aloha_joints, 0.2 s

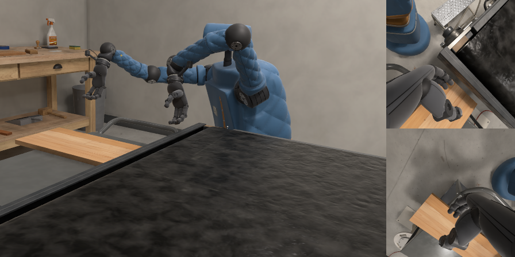R joints 104 11 -49 56 -110 85 -10, 810 -53 916, 63 71 -32, -23 -22 -95, 57, tips 17 10 124, 27 83 125, 6 84 125, -16 84 121. L joints -11 147 39 123 -74 86 99, 512 337 898, 57 70 -44, 56 6 82, 57, tips 17 -10 124, 27 -83 125, 6 -84 125, -16 -84 121. Torso joints 120. Camera 896 1791 1249, -30 -92 -26, -95 29 6
[-0.198, 2.563, 0.684, 2.154, -1.283, 1.504, 1.733, 0.59, 0.017, -0.010, 0.124, 0.027, -0.083, 0.125, 0.006, -0.084, 0.125, -0.016, -0.084, 0.121, 1.813, 0.196, -0.864, 0.977, -1.928, 1.481, -0.182, 0.59, 0.017, 0.010, 0.124, 0.027, 0.083, 0.125, 0.006, 0.084, 0.125, -0.016, 0.084, 0.121, 0.120]

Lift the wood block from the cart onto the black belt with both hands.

[-0.131, 2.558, 0.677, 2.187, -1.262, 1.506, 1.740, 0.59, 0.017, -0.010, 0.124, 0.027, -0.083, 0.125, 0.006, -0.084, 0.125, -0.016, -0.084, 0.121, 1.840, 0.227, -0.879, 1.051, -1.908, 1.491, -0.137, 0.59, 0.017, 0.010, 0.124, 0.027, 0.083, 0.125, 0.006, 0.084, 0.125, -0.016, 0.084, 0.121, 0.098]
